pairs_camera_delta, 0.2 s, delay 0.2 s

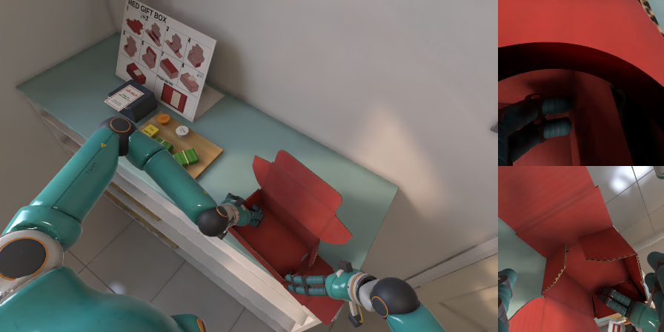R 166 262 716, -34 15 93, -91 18 -37, 126, tips 0 -75 145, 12 74 147, -12 74 146. L 2 123 895, 36 -1 93, -78 -55 29, 15, tips 0 17 129, 12 -16 131, -12 -16 131. Base. Camera 1645, 7 -56 -82

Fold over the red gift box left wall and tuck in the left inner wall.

R: position x=+17 y=+27 z=+36 rotation rx=+18.5 ry=-12.7 rz=-12.9 thumb thumb_x=+0 thumb_y=+0 thumb_z=+0 index index_x=+0 index_y=+0 index_z=+0 middle middle_x=+0 middle_y=+0 middle_z=+0 | L: position x=+0 y=+1 z=+1 rotation rx=+0.0 ry=-0.1 rz=+0.0 grip=-1 thumb thumb_x=+0 thumb_y=-1 thumb_z=+0 index index_x=+0 index_y=+1 index_z=-1 middle middle_x=+0 middle_y=+0 middle_z=+0 | base forward=+0 left=+0 turn_left=+0.0
